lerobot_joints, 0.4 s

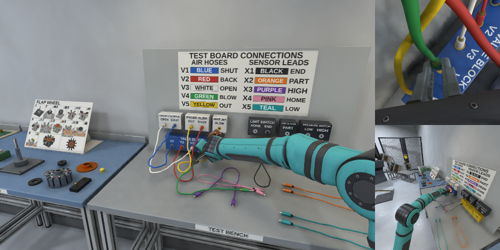R joints -36 22 88 -52 16 106, 886 547 67, 81 32 -49, 9 76 64, 13. Base. Camera -131 469 563, 94 14 -33, 14 -99 -1
{"j1.pos": -36.4, "j2.pos": 22.1, "j3.pos": 87.5, "j4.pos": -51.8, "j5.pos": 16.4, "j6.pos": 105.6, "grip.pos": 12, "forward.pos": 0.0, "left.pos": 0.0, "turn_left.pos": 0.0}

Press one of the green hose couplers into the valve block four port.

{"j1.pos": -36.0, "j2.pos": 22.8, "j3.pos": 86.6, "j4.pos": -50.4, "j5.pos": 16.2, "j6.pos": 104.1, "grip.pos": 0, "forward.pos": 0.0, "left.pos": 0.0, "turn_left.pos": 0.0}
